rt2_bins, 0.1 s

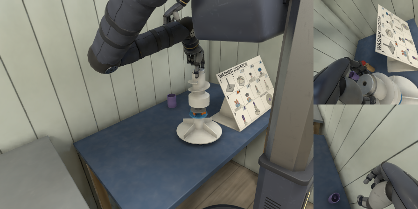R 591 -271 463, 0 0 -100, 82 57 0, 16, tips 15 25 124, 15 70 125, 6 43 74, -10 40 66, -22 39 60. L 308 -140 315, 0 0 -100, -47 88 0, 48, tips 14 -13 124, 24 -77 125, 6 -77 125, -10 -43 56, -22 -41 51. Base. Camera -217 512 587, 71 -55 -44, -65 -75 -11

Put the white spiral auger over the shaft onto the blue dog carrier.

0 128 128 128 128 128 128 211 128 128 128 128 128 128 128 128 128 128 128 128 128 128 128 129 129 123 128 128 130 166 128 128 128 128 128 128 128 128 128 128 128 128 128 128 128 128 128 128
